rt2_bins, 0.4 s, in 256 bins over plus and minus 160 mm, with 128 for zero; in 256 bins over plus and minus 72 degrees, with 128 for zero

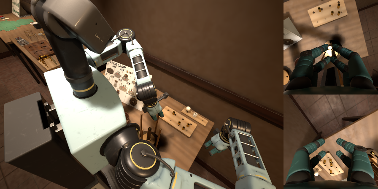R 480 -328 190, 0 0 -100, -96 29 0, 28, tips 18 -22 131, 19 22 131, -19 22 131, -19 -22 131. L 326 -43 285, 31 -3 -95, -12 -99 -1, 4, tips 19 9 130, 19 -11 131, -19 -6 130, -19 4 130. Base. Camera 22 -312 857, 42 55 -72, 81 -59 2

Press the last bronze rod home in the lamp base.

0 128 128 128 128 128 128 192 128 128 128 128 128 128 128 128 128 128 128 128 128 128 126 128 128 128 255 128 128 128 128 128 128 128 128 128 128 128 128 128 128 128
